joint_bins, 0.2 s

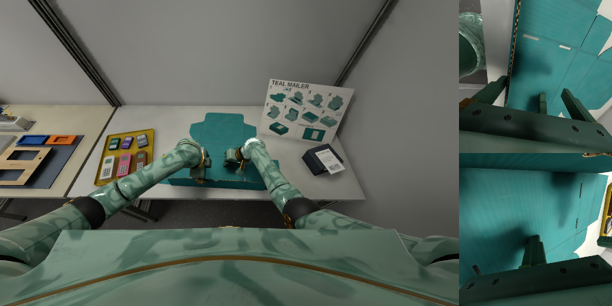R joints 23 -9 -15 56 52 -78 27, 453 17 876, 10 56 -83, -6 83 55, 0. L joints 27 25 -56 100 57 -96 -9, 398 102 940, 23 -13 -96, 97 -2 24, 110. Torso joints 522. Base. Head 0 57. Camera 89 0 1547, 54 0 -84, 0 -100 0

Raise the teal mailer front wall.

128 128 128 128 128 128 128 0 136 122 129 110 130 135 117 255 128 128 128 128 128 128
